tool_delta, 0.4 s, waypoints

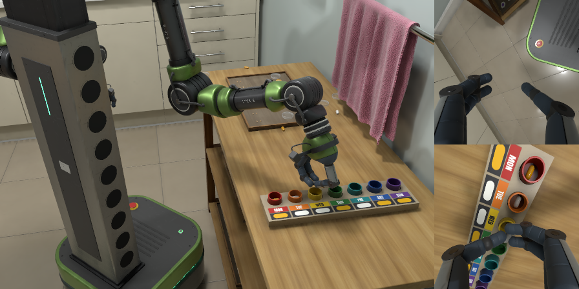R 223 665 805, 0 100 0, -57 0 82, 0, tips 0 -9 129, 12 6 130, -12 9 131. L -459 795 1457, 15 94 31, -43 34 -84, 49, tips 0 34 146, 12 -33 147, -12 -33 147. Base. Camera 1482, -1 55 83, 100 3 0

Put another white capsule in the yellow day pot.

R500501517500500500501t500501499i500500500m500497498 L500500500500500500501t500500500i500500500m500500500 B500500500
